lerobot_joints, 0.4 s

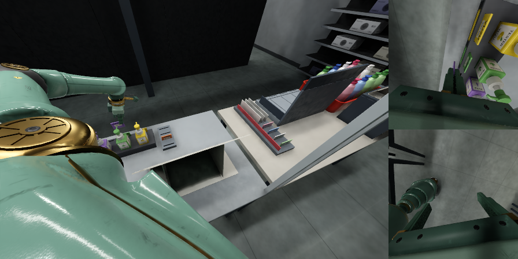R joints 109 13 67 106 23 131 8, 199 -583 439, 0 0 -100, 0 -100 0, 110. L joints 73 93 -100 78 111 -83 -18, 240 685 129, -23 13 -97, -50 -87 0, 3. Torso joints 404. Base. Head 39 49. Camera 105 50 638, 51 42 -75, 63 -77 0
{"right_j1.pos": 108.6, "right_j2.pos": 13.0, "right_j3.pos": 67.5, "right_j4.pos": 105.9, "right_j5.pos": 23.2, "right_j6.pos": 130.7, "right_j7.pos": 8.4, "right_grip.pos": 100, "left_j1.pos": 72.7, "left_j2.pos": 92.7, "left_j3.pos": -100.4, "left_j4.pos": 77.7, "left_j5.pos": 110.6, "left_j6.pos": -82.8, "left_j7.pos": -18.5, "left_grip.pos": 3, "t1.pos": 403.5, "forward.pos": 0.0, "left.pos": 0.0, "turn_left.pos": 0.0, "pan.pos": 39.3, "tilt.pos": 48.7}

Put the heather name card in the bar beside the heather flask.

{"right_j1.pos": 108.3, "right_j2.pos": 13.0, "right_j3.pos": 67.6, "right_j4.pos": 106.0, "right_j5.pos": 23.4, "right_j6.pos": 130.7, "right_j7.pos": 8.5, "right_grip.pos": 100, "left_j1.pos": 76.6, "left_j2.pos": 102.4, "left_j3.pos": -108.2, "left_j4.pos": 83.2, "left_j5.pos": 108.2, "left_j6.pos": -77.5, "left_j7.pos": -24.0, "left_grip.pos": 0, "t1.pos": 404.8, "forward.pos": 0.0, "left.pos": 0.0, "turn_left.pos": 0.0, "pan.pos": 39.2, "tilt.pos": 48.7}
